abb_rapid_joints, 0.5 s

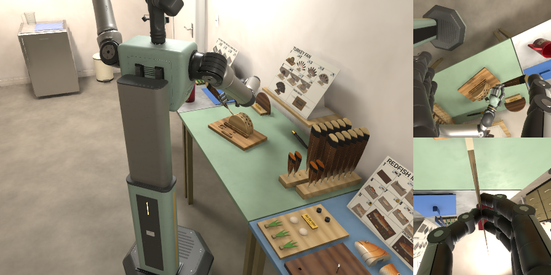R joints 42 20 -25 54 -65 -18 -66, 696 -119 142, 32 62 -72, -84 54 9, 0, tips 0 -9 145, 23 5 146, 0 6 147, -23 8 146. L joints 151 30 -128 106 -76 48 -17, 479 200 563, 0 0 -100, 99 16 0, 126, tips 0 76 145, 23 -74 147, 0 -74 147, -23 -74 147. Torso joints 942. Base. Camera -1193 -636 1120, 80 26 -54, 32 -95 1
T_ROB_R: MoveAbsJ [41.8,20.4,-25.4,53.7,-64.6,-17.7,-66.1], vmax, fine, tool0;
T_ROB_R: g_MoveTo 0.0;
T_ROB_R: Set_thumb [0.0,-8.7,144.8];
T_ROB_R: Set_index [23.0,5.3,146.4];
T_ROB_R: Set_middle [0.0,6.1,146.6];
T_ROB_R: Set_ring [-23.0,8.4,146.2];
T_ROB_L: MoveAbsJ [150.9,30.3,-127.7,105.9,-76.2,47.8,-16.9], vmax, fine, tool0;
T_ROB_L: g_MoveTo 126.1;
T_ROB_L: Set_thumb [0.0,75.8,144.9];
T_ROB_L: Set_index [23.0,-74.1,146.5];
T_ROB_L: Set_middle [0.0,-74.1,146.5];
T_ROB_L: Set_ring [-23.0,-74.1,146.5];
Set_torso [942.5];
Set_base [0.0,0.0,0.0];

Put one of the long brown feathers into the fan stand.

T_ROB_R: MoveAbsJ [44.4,19.8,-25.8,48.3,-67.0,-15.5,-67.2], vmax, fine, tool0;
T_ROB_R: Set_thumb [0.0,0.2,141.5];
T_ROB_R: Set_index [23.0,2.0,145.0];
T_ROB_R: Set_middle [0.0,-1.6,143.0];
T_ROB_R: Set_ring [-23.0,4.6,145.5];
Set_base [0.2,0.0,0.0];
